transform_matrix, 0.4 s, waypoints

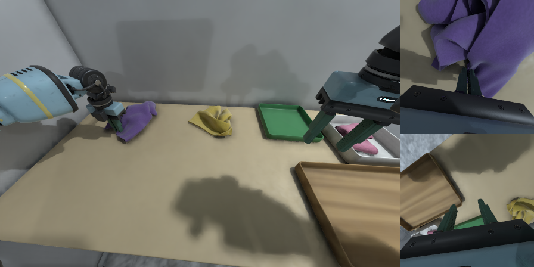R 416 -245 202, 0 1 -100, 32 95 1, 49. L 625 355 18, 0 0 -100, -15 -99 0, 4. Base. Head 2 46. Camera 232 2 402, 70 2 -71, 3 -100 0
right matrix: -0.947 0.320 0.000 0.416 0.320 0.947 0.006 -0.245 0.002 0.006 -1.000 0.202; gripper: 0.049
left matrix: 0.988 -0.155 0.004 0.625 -0.155 -0.988 0.002 0.355 0.004 -0.003 -1.000 0.018; gripper: 0.004
base: 0.000 0.000 0.000
head: 0.030 0.797

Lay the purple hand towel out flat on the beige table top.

right matrix: -0.947 0.320 0.000 0.417 0.320 0.947 0.006 -0.245 0.002 0.006 -1.000 0.201
left matrix: 0.999 0.030 0.012 0.611 0.031 -0.991 -0.130 0.319 0.008 0.130 -0.991 0.157; gripper: 0.006
